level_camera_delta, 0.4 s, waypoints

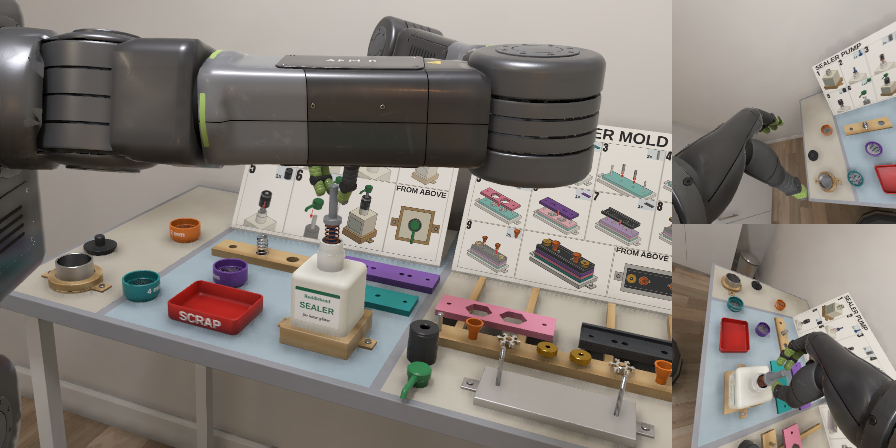R 13 293 879, 0 100 0, -56 0 83, 26, tips 15 27 123, 24 67 125, 6 68 125, -10 40 65, -22 39 59. L -312 45 1026, 0 100 0, -2 0 -100, 96, tips 15 12 123, 21 -106 124, 4 -106 125, -13 -107 122, -28 -104 102. Camera 516, 2 36 93, 100 -5 0

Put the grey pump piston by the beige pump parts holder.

R501506499500500500502t499498501i500501501m500500501r500500501l501500500 L500500500
